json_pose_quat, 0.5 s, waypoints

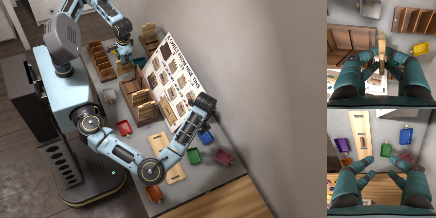R 471 -344 247, 0 0 -100, 100 -2 0, 29, tips 19 -22 131, 19 22 131, -19 22 131, -19 -22 131. L 344 157 200, 0 1 -100, -7 100 1, 5, tips 19 12 129, 19 -10 130, -19 -10 130, -19 12 130. Base. Camera 39 -752 1352, 28 43 -86, 91 -42 8
{"right": {"position": [0.471, -0.344, 0.247], "rotation": [0.001, 0.713, 0.701, -0.001], "gripper": 0.029, "thumb": [0.019, -0.022, 0.131], "index": [0.019, 0.022, 0.131], "middle": [-0.019, 0.022, 0.131], "ring": [-0.019, -0.022, 0.131]}, "left": {"position": [0.344, 0.157, 0.200], "rotation": [0.001, -0.035, 0.999, 0.003], "gripper": 0.005, "thumb": [0.019, 0.012, 0.129], "index": [0.019, -0.010, 0.130], "middle": [-0.019, -0.010, 0.130], "ring": [-0.019, 0.012, 0.130]}, "base": [0.000, 0.000, 0.000]}

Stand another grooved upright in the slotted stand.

{"right": {"position": [0.472, -0.345, 0.246]}, "left": {"position": [0.336, 0.047, 0.190], "rotation": [-0.009, -0.047, 0.999, -0.001], "gripper": 0.000, "thumb": [0.019, -0.009, 0.118], "index": [0.019, 0.024, 0.107], "middle": [-0.019, 0.024, 0.107], "ring": [-0.019, -0.021, 0.108]}}
